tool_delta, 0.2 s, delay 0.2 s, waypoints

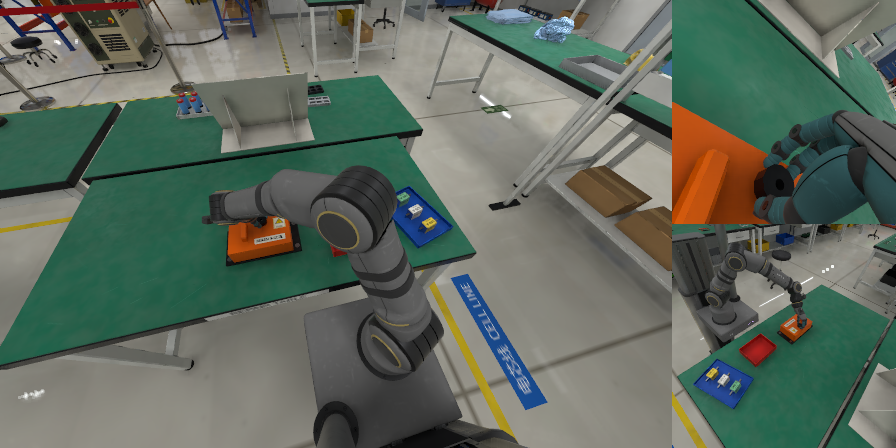R -230 548 408, 0 100 0, 10 0 100, 21, tips 12 21 104, 24 53 104, 3 57 105. Base. Head -14 54. Camera 623, 0 81 58, 100 0 0

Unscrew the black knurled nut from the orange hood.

R500499500500500488485t506537482i493479490m501486494 B500501500 E500500
